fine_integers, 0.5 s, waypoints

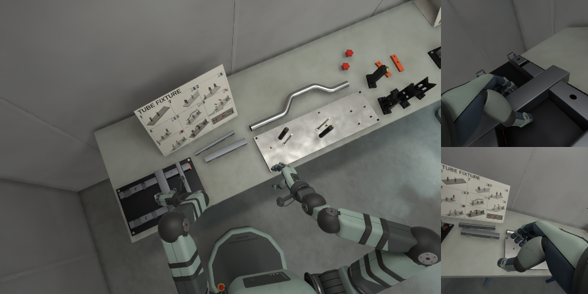R 457 -101 301, 11 43 -89, 98 -21 1, 47, tips 12 10 105, 18 69 105, 3 69 106, -11 69 102. L 498 341 45, 43 9 -90, 20 -98 0, 55, tips 13 -6 104, 17 -73 106, 3 -73 105, -11 -73 102. Base. Camera 348 106 1258, 26 -3 -97, -16 -99 -1
45675,-10116,30077,-21891,-17675,-5287,4662,1225,956,10454,1774,6885,10508,319,6871,10559,-1057,6883,10246,49760,34103,4497,-29993,-3039,-6976,5502,1272,-569,10426,1748,-7339,10566,333,-7324,10530,-1079,-7300,10244,0,0,0

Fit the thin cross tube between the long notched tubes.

45668,-10105,30089,-21893,-17683,-5300,4679,1235,970,10452,1771,6890,10505,322,6876,10555,-1054,6856,10247,50506,33260,7789,-30230,-1995,-7023,3615,1278,-1388,10433,1745,-6135,10567,335,-6509,10535,-1078,-6467,10246,-9,6,2
